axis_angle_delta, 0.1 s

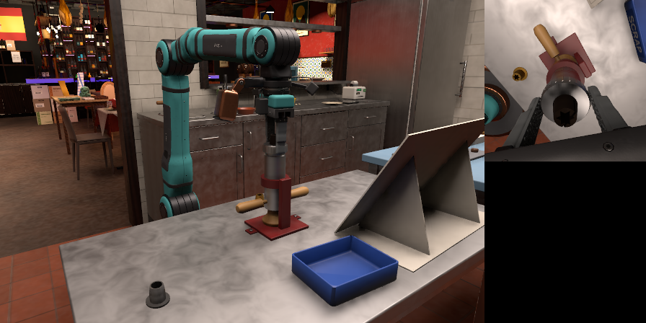R 662 -26 208, 0 0 -100, 92 -39 0, 59. Base. Camera 1229 -555 380, -77 58 -26, 61 79 -1

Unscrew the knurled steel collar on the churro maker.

position: 0.0 0.0 0.0; rotation: 0.00 0.00 1.00 17.3; gripper: 4.9
base: 0.0 0.0 0.0
